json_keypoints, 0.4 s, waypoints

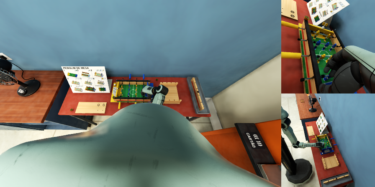R 509 28 112, 0 0 -100, 53 85 0, 32, tips 23 35 147, 31 86 150, 8 85 150, -13 48 79. Base. Head 10 62. Camera 93 12 945, 46 8 -88, 17 -99 0
{"arm": {"points": [509.0, 27.6, 231.8, 495.0, 5.7, 111.8, 522.2, 49.8, 111.8], "thumb": [22.8, 34.5, 147.3], "index": [30.9, 85.8, 149.6], "middle": [7.9, 85.1, 149.6], "ring": [-13.4, 48.4, 79.3]}, "base": [0.0, 0.0, 0.000], "head": [0.173, 1.083]}

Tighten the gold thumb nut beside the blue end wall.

{"arm": {"points": [517.8, 30.2, 231.9, 503.0, 6.5, 111.9, 532.4, 54.3, 111.9], "thumb": [15.5, 29.6, 147.6], "index": [30.2, 86.2, 149.6], "middle": [7.9, 85.3, 149.6], "ring": [-13.3, 48.4, 79.4]}, "base": [0.1, 0.0, 0.000], "head": [0.174, 1.083]}
